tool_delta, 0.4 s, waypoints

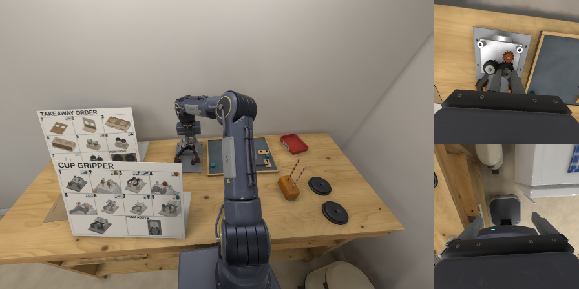R 406 433 -90, 0 100 0, 11 0 -99, 110. L -135 601 615, 0 100 0, 100 0 8, 20. Base. Head 84 45. Camera 687, 0 71 71, 100 0 0

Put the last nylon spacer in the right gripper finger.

R500500500500500500500 L499501504500500500480 B500500500
